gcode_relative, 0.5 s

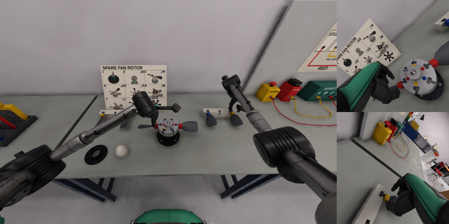R 621 -403 77, 0 0 -100, 2 -100 0, 19, tips 15 23 124, 15 71 126, 6 43 74, -10 41 65, -21 39 59. L 489 69 124, 1 5 -100, -100 0 -1, 19, tips 15 -23 124, 15 -71 125, 7 -43 74, -10 -40 66, -22 -39 59. Base. Head 0 39. Camera 118 0 537, 73 0 -69, 0 -100 0

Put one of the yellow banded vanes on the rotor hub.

T1 G91 G1 X0.0 Y0.0 Z0.0 A0.0 B0.0 C0.0 S18.7
T2 G91 G1 X20.1 Y59.7 Z10.0 A-0.3 B-0.6 C16.8 S18.6
